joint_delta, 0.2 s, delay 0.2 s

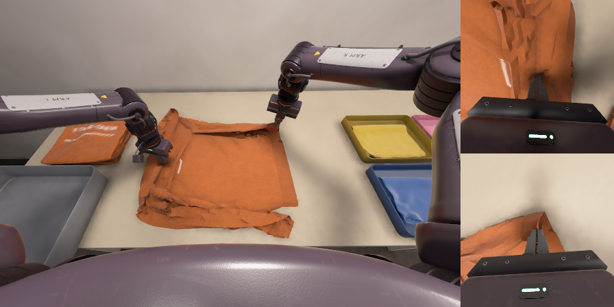R joints 107 24 -126 72 -62 16 -19, 631 -209 95, 16 -1 -99, -37 -93 -5, 2. L joints 104 47 -127 96 -62 7 -54, 489 265 22, 0 0 -100, 21 98 0, 0. Torso joints 687. Base. Head 0 55. Camera 128 -13 591, 57 1 -82, 0 -100 -1

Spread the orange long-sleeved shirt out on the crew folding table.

R484496499444546468322498 L501500500500499500500500 B500500500
